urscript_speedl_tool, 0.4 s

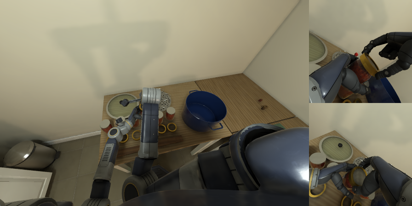R -57 496 360, 0 100 0, -26 0 97, 63, tips 15 9 124, 24 86 126, 6 87 126, -10 43 56, -22 42 51. L -37 555 366, 97 7 23, 23 0 -97, 89, tips 15 4 124, 21 -98 125, 4 -102 125, -12 -102 122, -28 -102 103. Base. Camera 743, 0 79 61, 100 0 0

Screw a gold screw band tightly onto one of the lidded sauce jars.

speedl(in_tool([0.000, 0.000, 0.000, 0.00, 0.00, 0.00]), a=5) # right
rq_move(128) # right
set_thumb([0.000, 0.000, 0.000]) # right
set_index([0.000, 0.000, 0.000]) # right
set_middle([0.000, 0.000, 0.000]) # right
set_ring([0.000, 0.000, 0.000]) # right
set_little([0.000, 0.000, 0.000]) # right
speedl(in_tool([0.000, 0.000, 0.000, 0.00, 0.00, 0.00]), a=5) # left
rq_move(56) # left
set_thumb([0.000, -0.018, 0.000]) # left
set_index([0.000, 0.014, 0.000]) # left
set_middle([0.000, 0.016, 0.000]) # left
set_ring([0.000, 0.017, 0.000]) # left
set_little([0.000, 0.009, 0.005]) # left
set_base([0.000, 0.000, 0.000])
